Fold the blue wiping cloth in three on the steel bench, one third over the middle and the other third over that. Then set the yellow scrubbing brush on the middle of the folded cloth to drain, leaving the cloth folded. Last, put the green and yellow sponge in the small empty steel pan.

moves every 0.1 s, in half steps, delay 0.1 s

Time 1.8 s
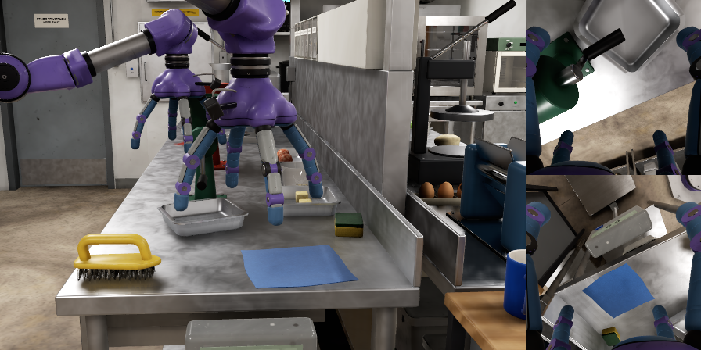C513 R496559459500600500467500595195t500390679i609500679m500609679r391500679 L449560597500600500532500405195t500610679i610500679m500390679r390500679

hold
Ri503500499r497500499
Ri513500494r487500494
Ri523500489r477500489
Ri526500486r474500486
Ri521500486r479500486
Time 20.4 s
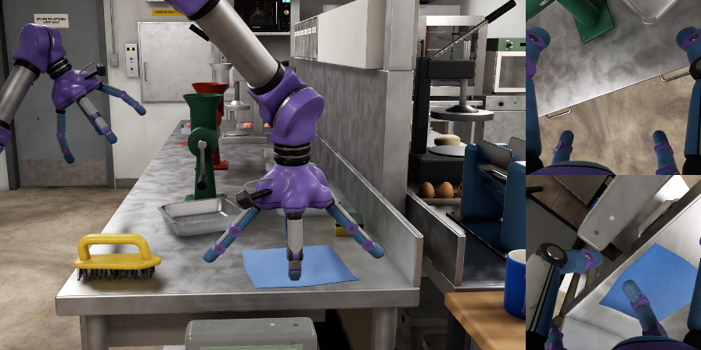C513 R514593476503600508500492600045t500467679i644500660m500533678r356500660 L398558610549586516539495408195t500610679i610500679m500390679r390500679

R498486543497498495500
R500486542497498495500
R498484538498498496500
R498484534500498496500
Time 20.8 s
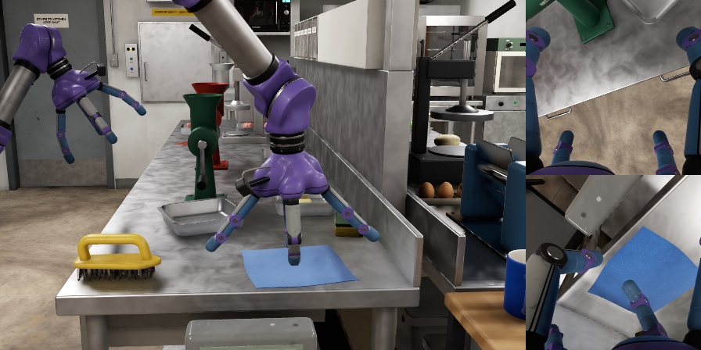C513 R514590486506600506498494600045t500467679i644500660m500533678r356500660 L398558610549586516539495408195t500610679i610500679m500390679r390500679

R499484531500498496500
R500486529
R499488525499498498500
R499490521499498498500
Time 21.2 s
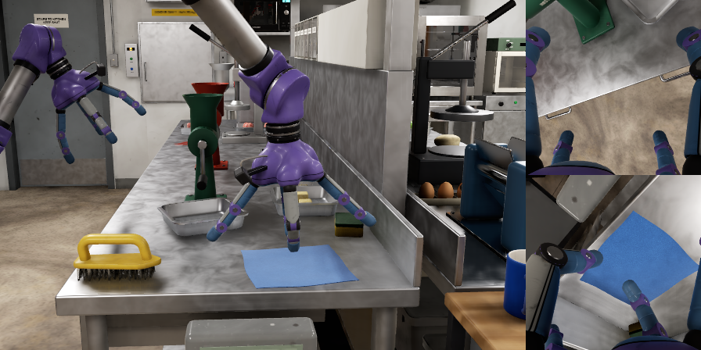C513 R514587492509599505497495600045t500467679i644500660m500533678r356500660 L398558610549586516539495408195t500610679i610500679m500390679r390500679

R497490517
R499492516495500498500
R501496515
R500496513493500499500
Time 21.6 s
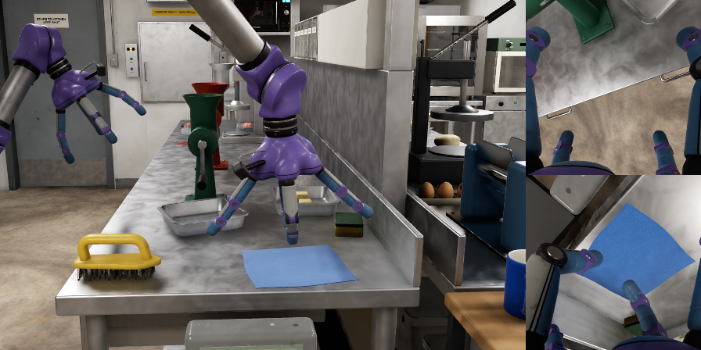C513 R513585495510599507496493600045t500467679i644500660m500533678r356500660 L398558610549585516539495408195t500610679i610500679m500390679r390500679

R501498511491500500500
hold
hold
R510474489492502502500
R518448469492504502500
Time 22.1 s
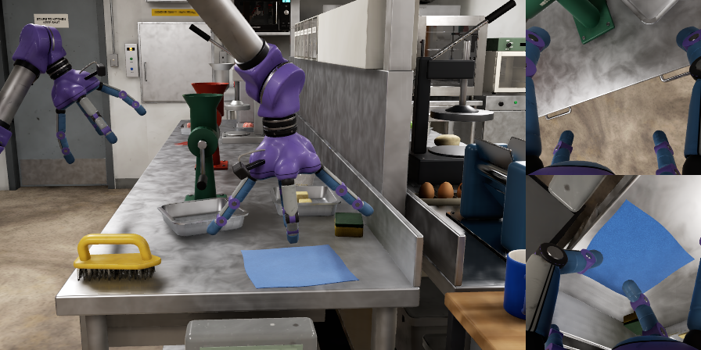C513 R513585496511599509495492600045t500467679i644500660m500533678r356500660 L398558610549585516539495408195t500610679i610500679m500390679r390500679

R523432451498506501500
R524428440503508501500
R524426433504508500500
R520426431503506501500
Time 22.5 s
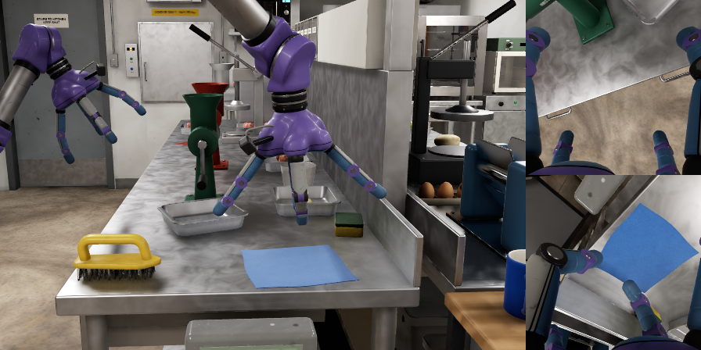C513 R518572486511599507500493600045t500467679i644500660m500533678r356500660 L398558610549585516538495408195t500610679i610500679m500390679r390500679

R516428426503506501500
R514430422502506499500
R512432419501504497500
R512432419498504496500
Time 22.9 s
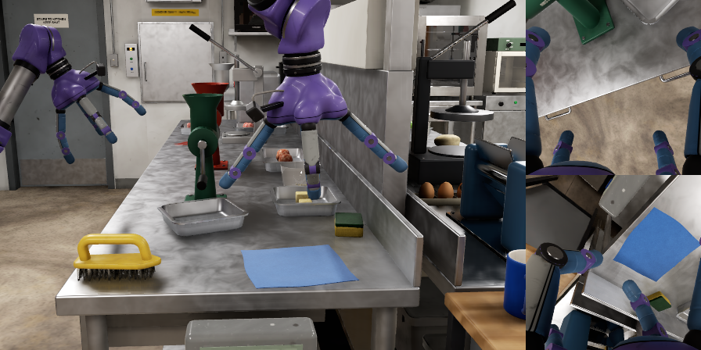C513 R522556471511599509504490599045t500467679i644500660m500533678r356500660 L398558610550585516538495408195t500610679i610500679m500390679r390500679

R511436417496504495500
R510446418494504496500
R503480432497504499500
R498516450501504502500
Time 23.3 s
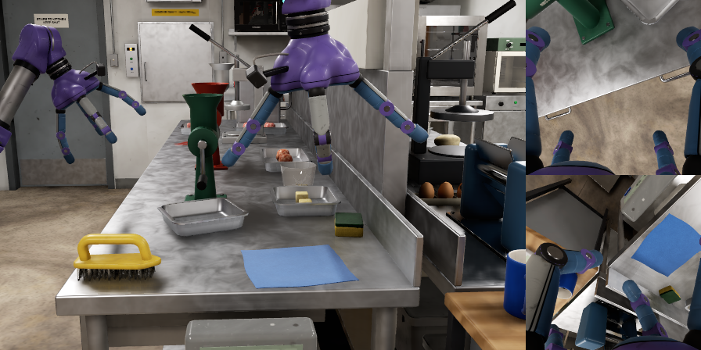C513 R524542454515599508506491599045t500467679i644500660m500533678r356500660 L398558610550585516538495408195t500610679i610500679m500390679r390500679

R491546471505502506500
R478570500510500511500
R467588520512500516500
R463592529513500518500
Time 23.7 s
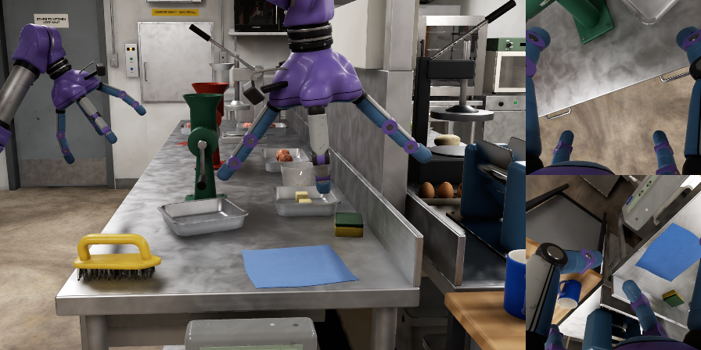C513 R521551447511599512508487599045t500467679i644500660m500533678r356500660 L398558610549585516538495408195t500610679i610500679m500390679r390500679

R460590532513498518500
R455588535515498517500
R453586536513498518500
R451584537510496517500
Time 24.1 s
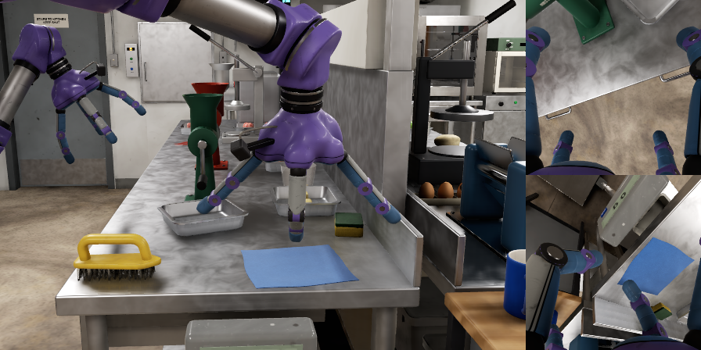C513 R514568454499598521509480597045t500467679i644500660m500533678r356500660 L398558610549585516539495408195t500610679i610500679m500390679r390500679

R462572540503494510500
R479554545494492501500
R495538549488490493500
R506522559482490486500
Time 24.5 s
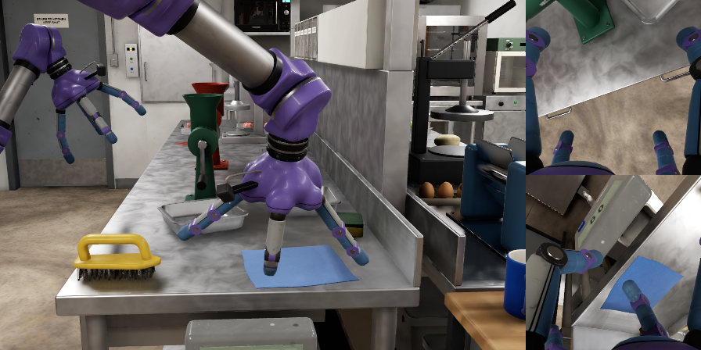C513 R504585462489596525508476597045t500467679i644500660m500533678r356500660 L398558610549586516539495408195t500610679i610500679m500390679r390500679

R511508566480492481500
R508502572482494482500
R500502571486494485500
R495504564490496489500
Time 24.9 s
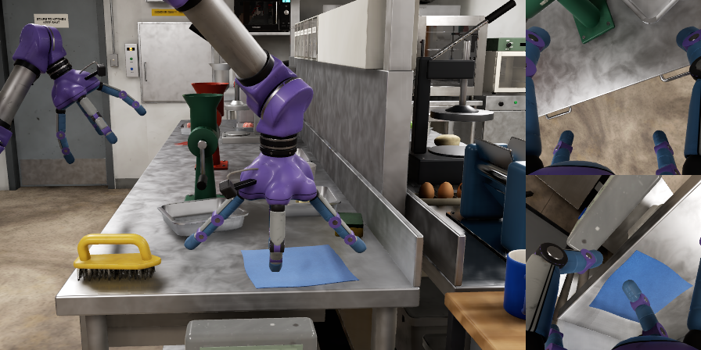C513 R506589475498599511500489599045t500467679i644500660m500533678r356500660 L398558610549586516539495408195t500610679i610500679m500390679r390500679

R491504560494496492500
R487502553497496493500
R488500544497498495500
R492500526498500496500
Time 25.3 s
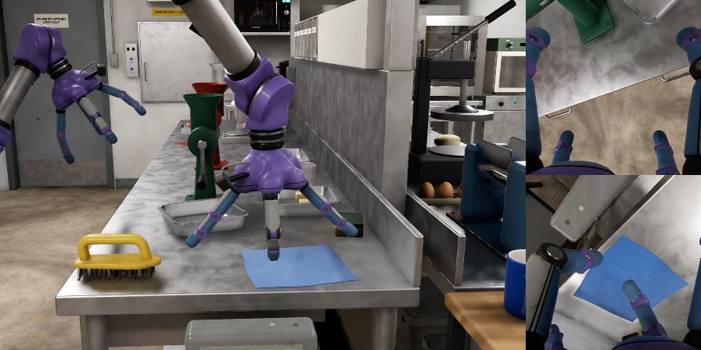C513 R505590489506600504496496600045t500467679i644500660m500533678r356500660 L398558610549586516539495408195t500610679i610500679m500390679r390500679

R498498510
hold
hold
R510482489500502500500
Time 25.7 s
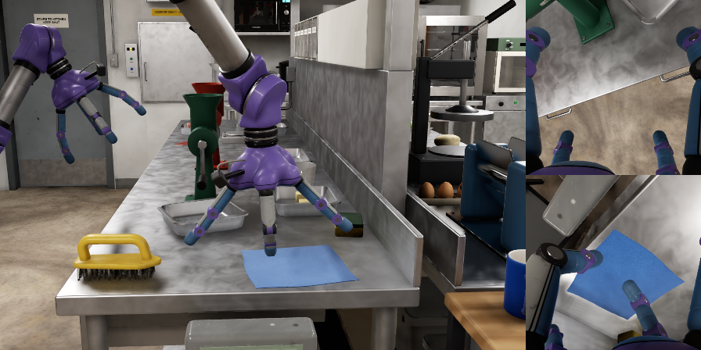C513 R504590493507600503496497600045t500467679i644500660m500533678r356500660 L398558610549586516539495408195t500610679i610500679m500390679r390500679

R518462478502504499500
R522450467504504500500
R524446462504504500500
R529440458504506498500
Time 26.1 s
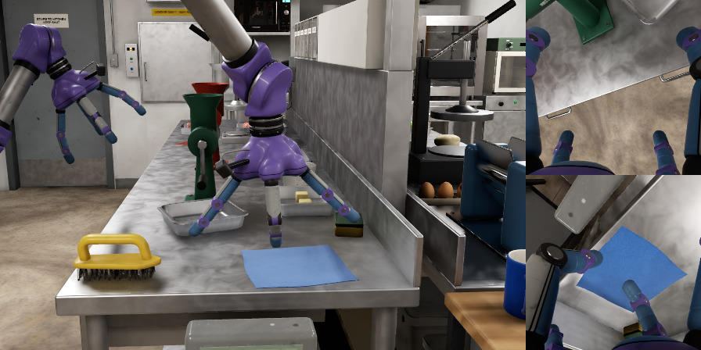C513 R507583489508600505498496600045t500467679i644500660m500533678r356500660 L398558610549585516539495408195t500610679i610500679m500390679r390500679

R529434453505506497500
R526430448505506497500
R526428443504504498500
R525426441503504496500
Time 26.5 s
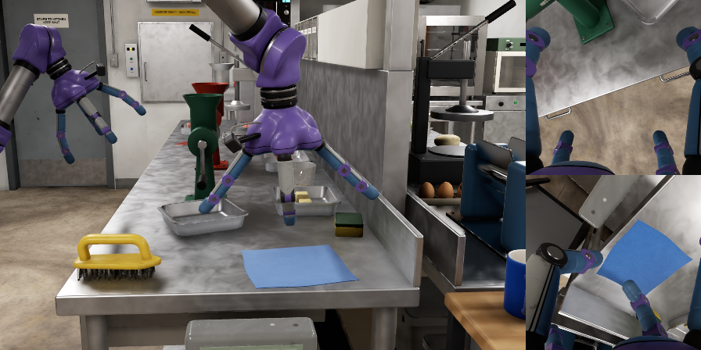C513 R512571480509599508501492600045t500467679i644500660m500533678r356500660 L398558610550585516538495408195t500610679i610500679m500390679r390500679

R524426438502504495500
R522426434501504493500
R522428434501504493500
R521430432500504491500
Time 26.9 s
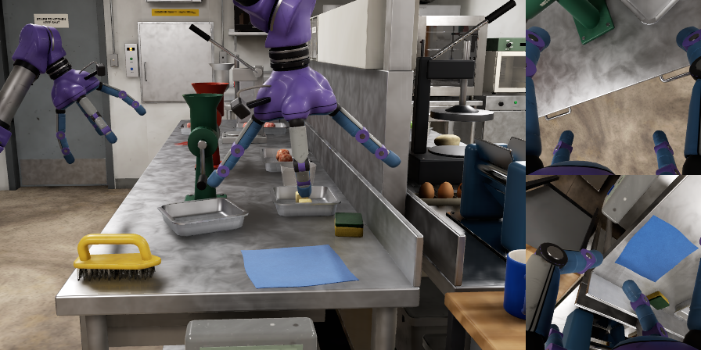C513 R518553466514598511504489599045t500467679i644500660m500533678r356500660 L398558610550585516538495408195t500610679i610500679m500390679r390500679

R522436430497504490500
R520456435498504492500
R514482445502504495500
R502520468505504502500
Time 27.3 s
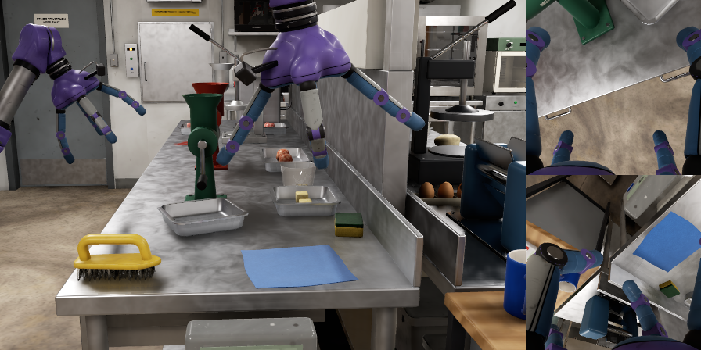C513 R522540451520597511505488599045t500467679i644500660m500533678r356500660 L398558610550585516538495408195t500610679i610500679m500390679r390500679

R492552493506502508500
R486566509505500511500
R482564513506500513500
R478560515506500513500
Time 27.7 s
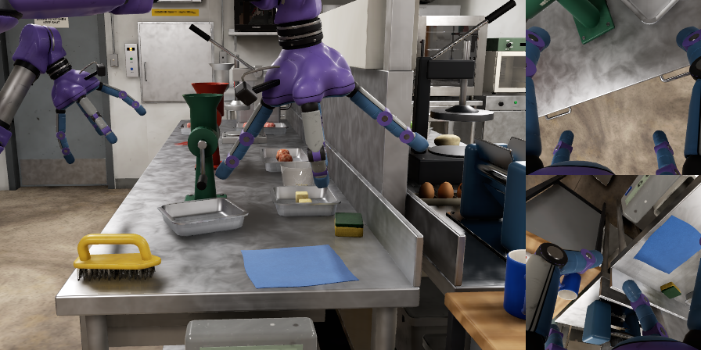C513 R522546448518597515507483598045t500467679i644500660m500533678r356500660 L398558610549585516539495408195t500610679i610500679m500390679r390500679

R477558517508498512500
R477558517508498512500
R477556517508500512500
R475556517506500513500
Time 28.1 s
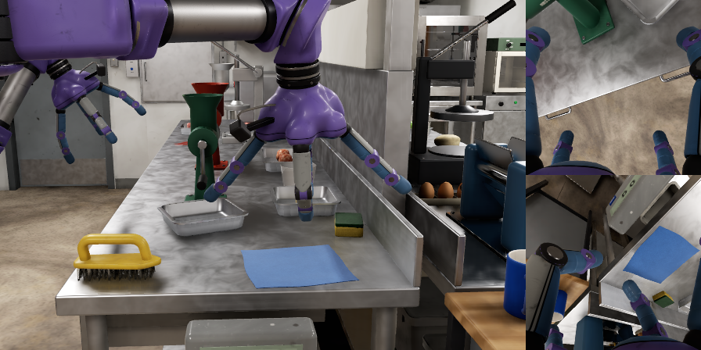C513 R516561452508597521508478597045t500467679i644500660m500533678r356500660 L398558610549585516539495408195t500610679i610500679m500390679r390500679

R475556517505498511500
R473558517506498513500
R469560519506500513500
R467562520505500511500
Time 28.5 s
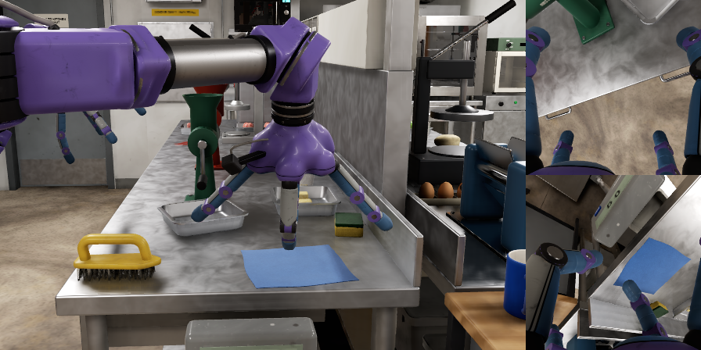C513 R511571455500597525509475596045t500467679i644500660m500533678r356500660 L398558610549585516539495408195t500610679i610500679m500390679r390500679

R466564523503496510500
R474556530499494507500
R485544538494492501500
R502524546489492492500
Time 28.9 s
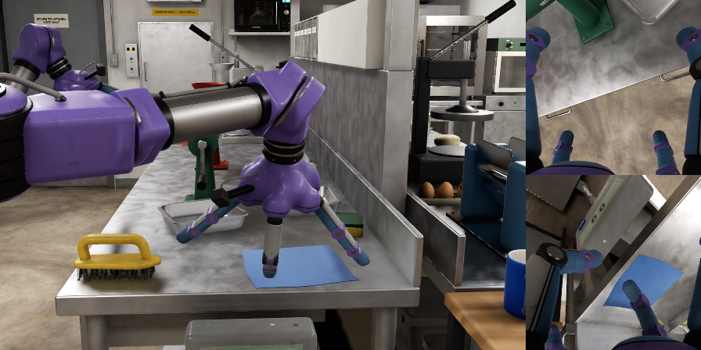C513 R504585460492596528510473596045t500467679i644500660m500533678r356500660 L398558610549585516539495408195t500610679i610500679m500390679r390500679

R515506550486492485500
R515496535488496488500
R506496513
hold
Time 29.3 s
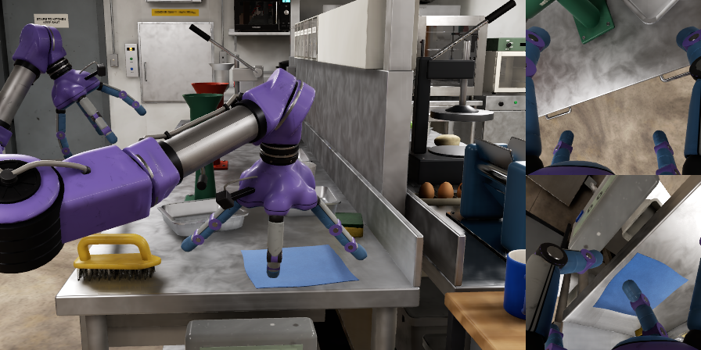C513 R505589470496598520503480598045t500467679i644500660m500533678r356500660 L398558610549586516539495408195t500610679i610500679m500390679r390500679

hold
R504500531494496492500
R508500563487494486500
R501502581485494487500
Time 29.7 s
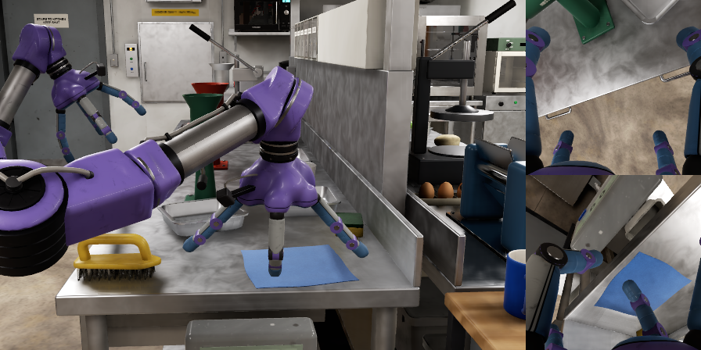C513 R506589472499598518502482598045t500467679i644500660m500533678r356500660 L398558610549585516539495408195t500610679i610500679m500390679r390500679

R490506580488496488500
R483508570489496492500
R484506559492496493500
R490502536
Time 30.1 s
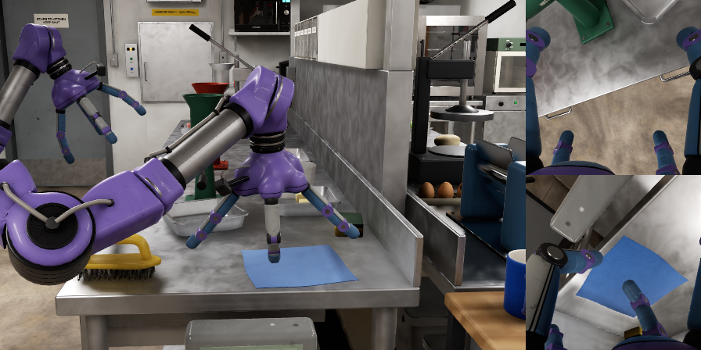C513 R505590488506599509497491600045t500467679i644500660m500533678r356500660 L398558610549586516539495408195t500610679i610500679m500390679r390500679

hold
hold
hold
hold
hold
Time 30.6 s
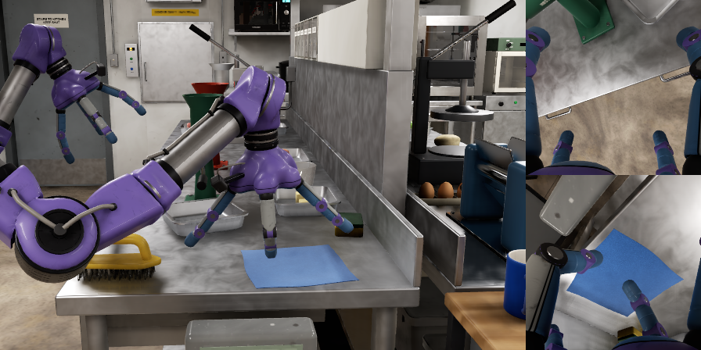C513 R504590492508599508496493600045t500467679i644500660m500533678r356500660 L398558610549585516539495408195t500610679i610500679m500390679r390500679

hold
R498502501
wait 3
R500514500497500504500
R500530500494500505500
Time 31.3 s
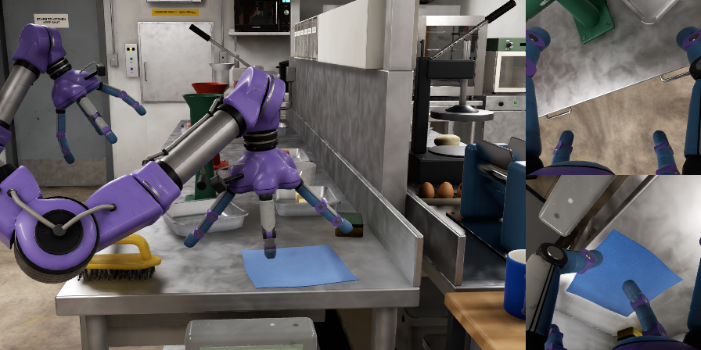C513 R504590492508599508496493600045t500467679i644500660m500533678r356500660 L398558610549585516539495408195t500610679i610500679m500390679r390500679

R500538500493500508500
R502538499493500508500
R503536501492500506500
R501532502494500505500
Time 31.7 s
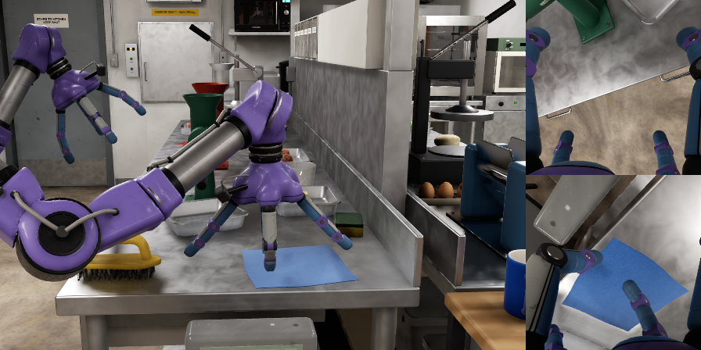C513 R504598492502600503496497600045t500467679i644500660m500533678r356500660 L398558610549586516539495408195t500610679i610500679m500390679r390500679

R500518500
hold
hold
hold
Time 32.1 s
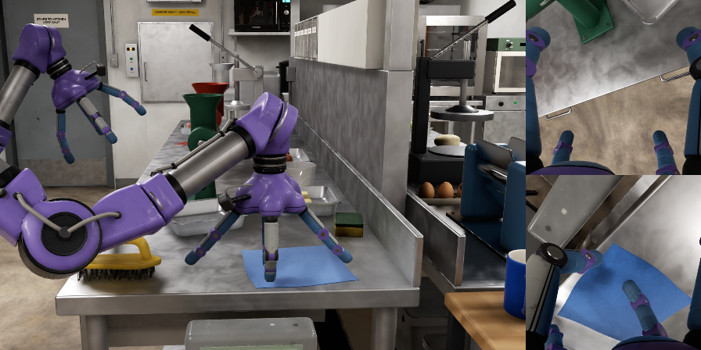C513 R504602492500600500496500600045t500467679i644500660m500533678r356500660 L398558610549585516539495408195t500610679i610500679m500390679r390500679

R500504500
R500508500
R500510500
R500510500
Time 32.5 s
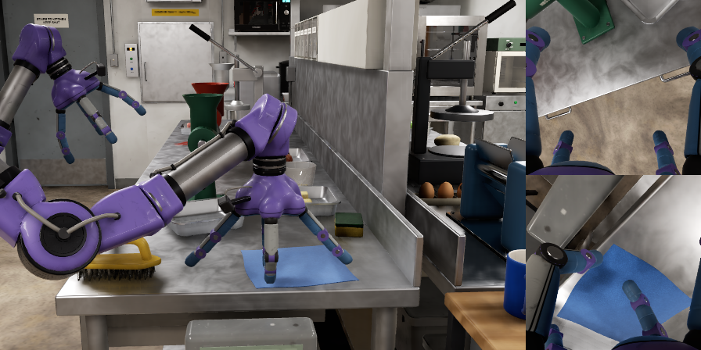C513 R504603492500600500496500600045t500467679i644500660m500533678r356500660 L398558610549585516539495408195t500610679i610500679m500390679r390500679

R500510500
R500512500
R500512500
R500510500
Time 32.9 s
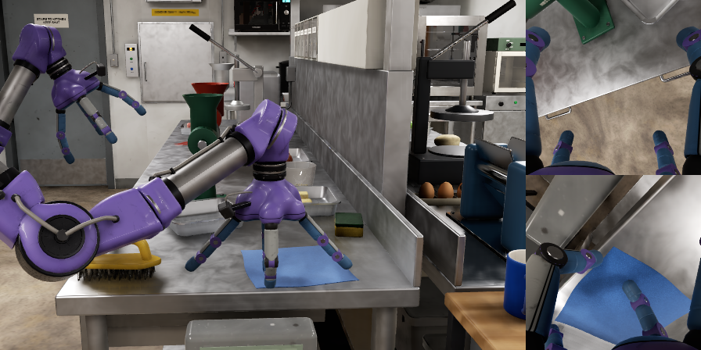C513 R504605492500600500496500600045t500467679i644500660m500533678r356500660 L398558610549585516539495408195t500610679i610500679m500390679r390500679

R500510500
R500510500
R500500500
hold
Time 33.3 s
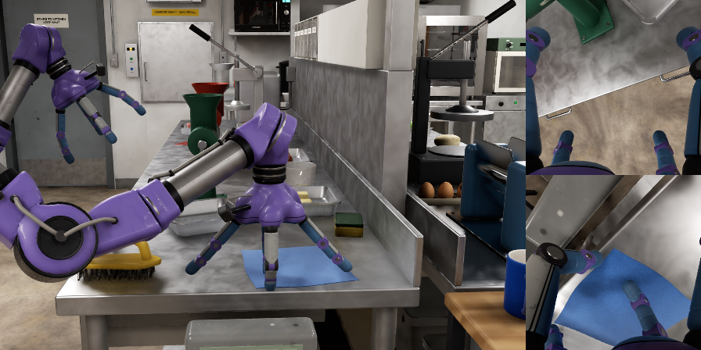C513 R504606492500600500496500600045t500468678i644500660m500532678r356500660 L398558610549585516539495408195t500610679i610500679m500390679r390500679

Rt500499501
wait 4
R500504500
R500506500
R498508501
hold
hold
Rt500504500i502500498m500496500r498500498
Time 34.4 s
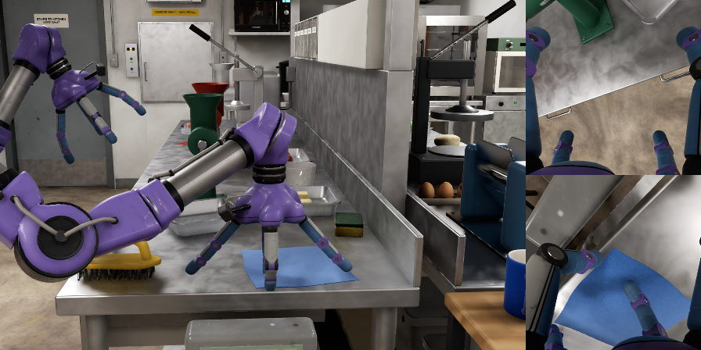C513 R504606492500600500496500600045t500468679i644500660m500533678r356500660 L398558610549585516539495408195t500610679i610500679m500390679r390500679

hold
Rt500505500m500496500
Rt500504500m500496500
R500508500t500504501m500496501
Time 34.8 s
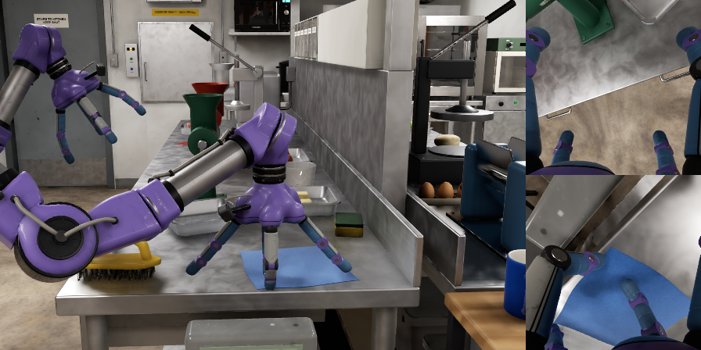C513 R504606492500600500496500600037t500472678i643500661m500529678r358500661 L398558610549585516539495408195t500610679i610500679m500390679r390500679

Rt500504501m500496501
Rt500504500m500496500
R498510501t500505500m500495500
Rt500505500m500495500
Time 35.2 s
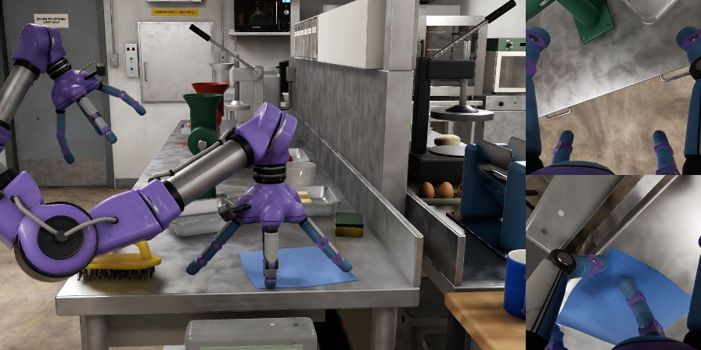C513 R504606492500600500496500600026t500478679i642500661m500523679r358500661 L398558610549585516539495408195t500610679i610500679m500390679r390500679

R498508501t500504500m500496500
Rt500504500m500496500
Rt500504500m500496500
Rt500503501m500496501
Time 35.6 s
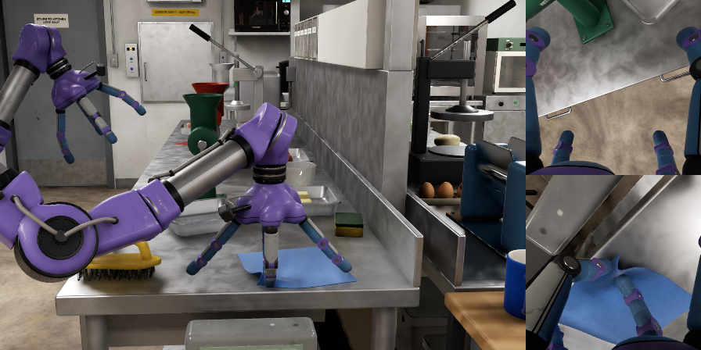C513 R504606492500600500496500600014t500484678i642500661m500518678r358500661 L398558610549585516539495408195t500610679i610500679m500390679r390500679

Rt500503501m500496501
Rt500504501m500496501
Rt500505500m500495500
Rt500506499m500494499
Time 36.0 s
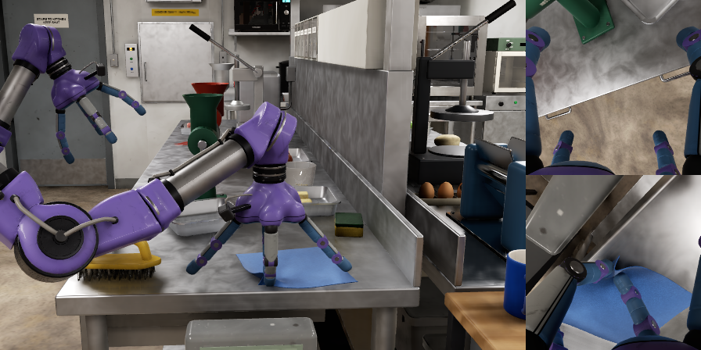C513 R504606492500600500496500600006t500488680i642500661m500514680r358500661 L398558610549585516539495408195t500610679i610500679m500390679r390500679

Rt500505499m500493499
R499508498t500506497m500491496
Rt500514492i499500500m501480488r501500500
Rt500522486i496500503m501471479r504500503
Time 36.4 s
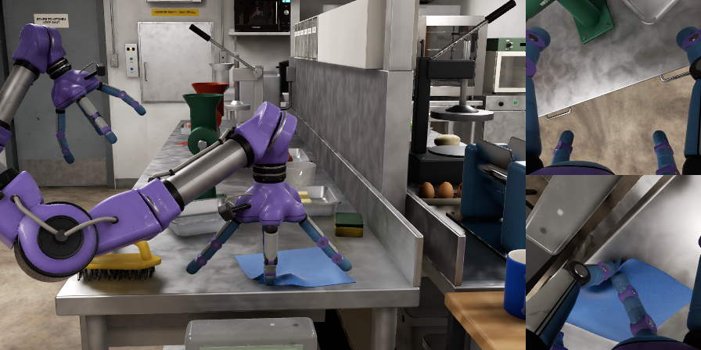C513 R504606492500600500496500600000t500490680i642500661m499510680r358500661 L398558610549585516539495408195t500610679i610500679m500390679r390500679

R498508501t500523485i493500505m502470478r507500505
Ri495500504r505500504
R498508501t500522486i497500502r503500502
Ri499500501r501500500
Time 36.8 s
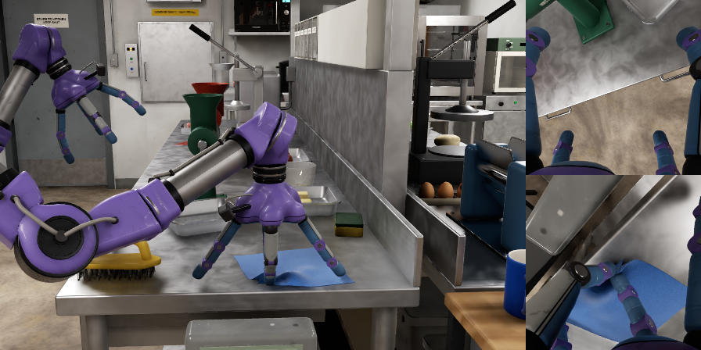C513 R504606492500600500496500600000t500492679i631500670m498509679r369500670 L398558610549585516539495408195t500610679i610500679m500390679r390500679

Rr501500501
Ri497500502r504500503
Ri498500501r506500503
Rr502500501
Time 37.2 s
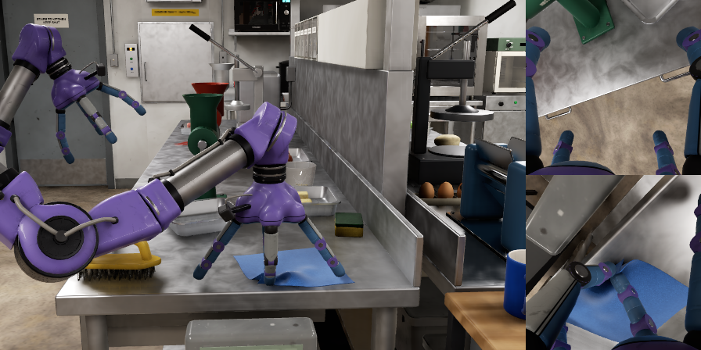C513 R504606492500600500496500600000t500492679i630500671m498509679r370500671 L398558610549585516539495408195t500610679i610500679m500390679r390500679

R500504500i499500501r500500499
R501490502500500500500i497500502r503500502
R501474502500500496500r505500503
R502464504496498491500i499500500r505500503
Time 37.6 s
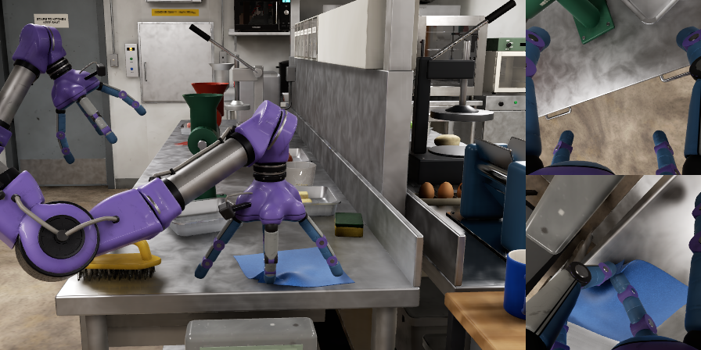C513 R504605492500600500496500600000t500492679i627500673m499509679r375500673 L398558610549586516539495408195t500610679i610500679m500390679r390500679

R503466505490498485500r502500501
R503474510484498476500i499500500
R498478510478498473500i496500502m501470479r501500500
R495478509477496471500i495500503
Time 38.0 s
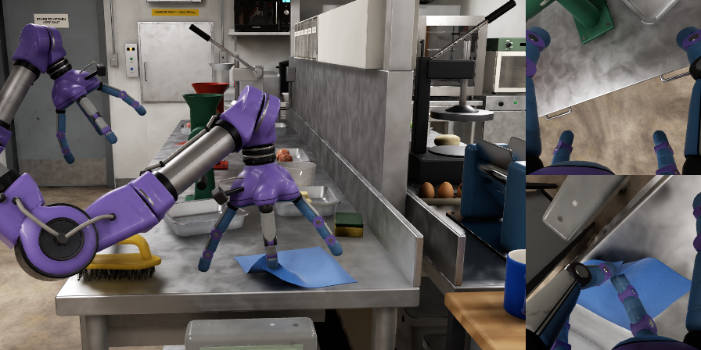C513 R505598493514599492495509599000t500492679i625500673m499509679r379500675 L398558610549586516539495408195t500610679i610500679m500390679r390500679

R495478509475496472500i495500502r501500500
R494478510476498474500r503500501
R491480509475498476500i498500501r503500501
R489482505477498480500i496500501r504500501
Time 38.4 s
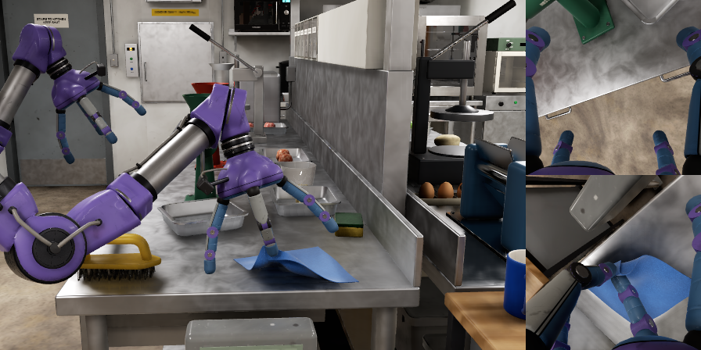C513 R504593494533591477496526596000t500493679i619500676m499510680r382500676 L398558610549586516539495408195t500610679i610500679m500390679r390500679

R489486505482498484500
R495492503
hold
R500500500499500498500
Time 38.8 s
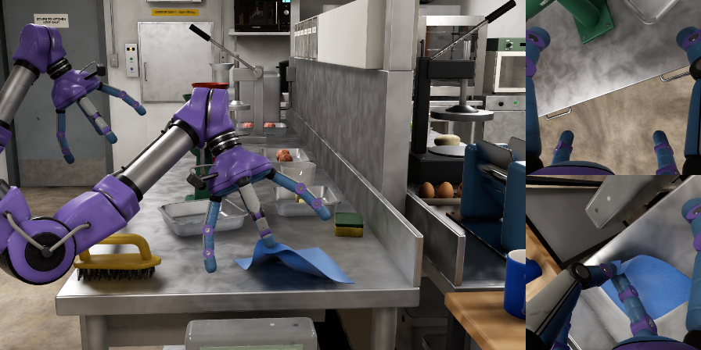C513 R503590495541585468498536593000t500493679i615500677m499510680r385500677 L398558610549586516539495408195t500610679i610500679m500390679r390500679

hold
R500500500
hold
hold
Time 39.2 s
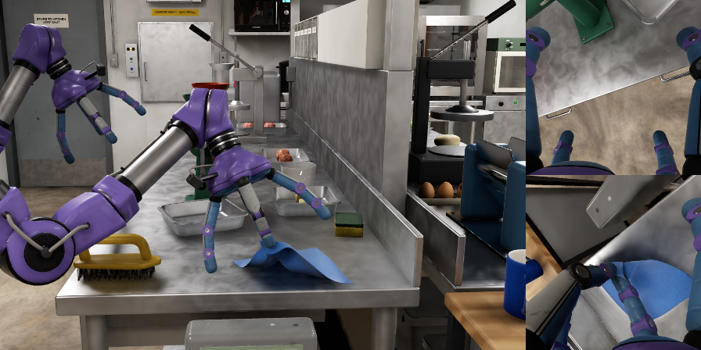C513 R503590495542585468498536593000t500493679i615500677m499510680r385500677 L398558610549585516539495408195t500610679i610500679m500390679r390500679

hold
hold
hold
hold
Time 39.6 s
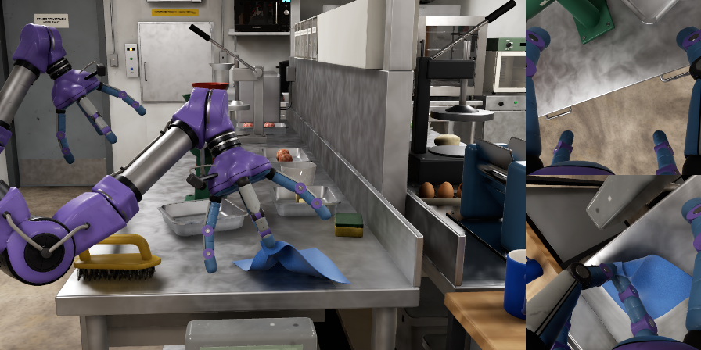C513 R503590495542585468498536593000t500493679i615500677m500510680r385500677 L398558610549585516539495408195t500610679i610500679m500390679r390500679

hold
hold
hold
hold
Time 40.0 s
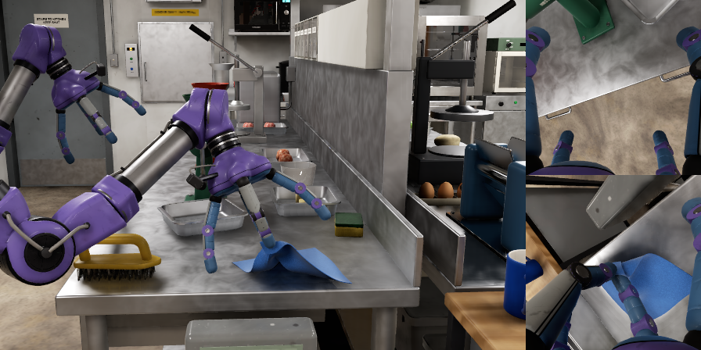C513 R503590495542585468498536593000t500493679i615500677m500511680r385500677 L398558610549585516539495408195t500610679i610500679m500390679r390500679

hold
hold
hold
hold
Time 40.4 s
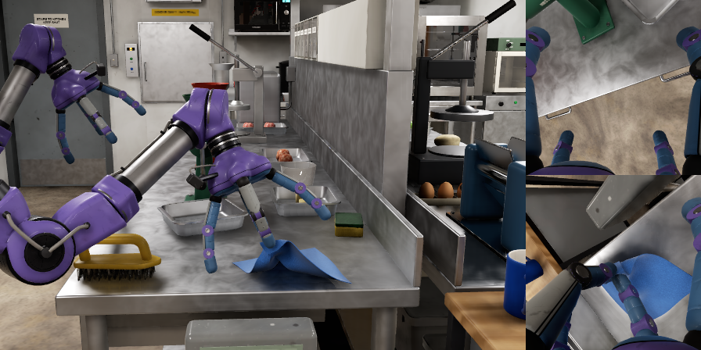C513 R503590495542585468498536593000t500493679i615500677m500511680r385500677 L398558610549585516539495408195t500610679i610500679m500390679r390500679

hold
hold
hold
Rm500468477
